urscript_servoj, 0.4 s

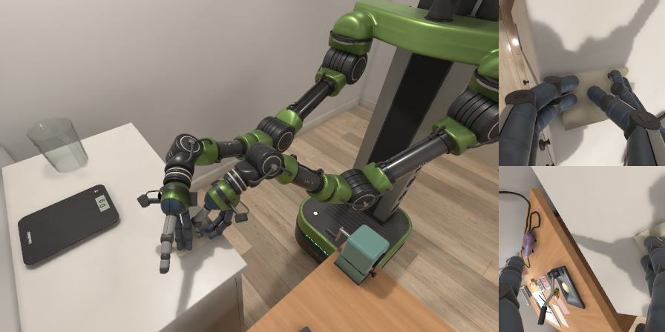R joints -3 62 52 -114 56 -56, 886 -19 850, 43 56 -70, -43 -55 -71, 126, tips 0 -75 146, 12 74 147, -12 74 147. L joints -26 48 80 -22 -61 -162, 793 -56 801, 50 -5 -86, 86 -8 50, 9, tips 0 14 146, 12 -12 146, -12 -12 146. Torso joints 258. Camera 931 300 1366, -45 -58 -68, -78 62 -1
servoj([-0.0559, 1.0746, 0.9161, -1.9982, 0.9702, -0.9858]) # right
rq_move(0) # right
set_thumb([0.000, -0.075, 0.146]) # right
set_index([0.012, 0.074, 0.147]) # right
set_middle([-0.012, 0.074, 0.147]) # right
servoj([-0.4496, 0.8408, 1.3980, -0.3815, -1.0639, -2.8231]) # left
rq_move(236) # left
set_thumb([0.000, 0.014, 0.146]) # left
set_index([0.012, -0.012, 0.146]) # left
set_middle([-0.012, -0.012, 0.146]) # left
set_torso([0.258])

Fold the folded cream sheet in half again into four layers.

servoj([-0.0565, 1.0701, 0.9045, -1.9881, 0.9627, -1.0020]) # right
servoj([-0.4494, 0.8390, 1.3924, -0.3821, -1.0593, -2.8214]) # left
rq_move(223) # left
set_thumb([0.000, 0.014, 0.145]) # left
set_index([0.012, -0.019, 0.148]) # left
set_middle([-0.012, -0.017, 0.148]) # left
